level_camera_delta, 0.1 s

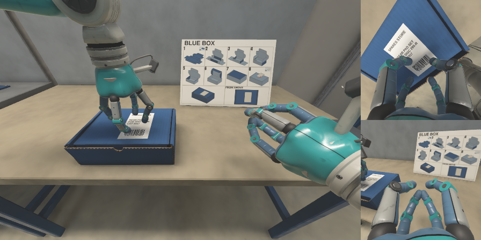R 151 142 195, -26 17 95, 70 71 6, 14, tips 0 -22 123, 22 0 123, 0 6 122, -3 0 121. L -121 172 241, 0 100 5, 100 -1 2, 49, tips 0 31 123, 32 0 123, 0 -31 123, -32 0 124. Base. Head 0 36. Camera 1090, 0 59 81, 100 0 0

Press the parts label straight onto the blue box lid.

R500500500500500500486i501500500m501471475r532500467 L499494500500500500501t500501500i500500500m500500500r500500500 B500500500
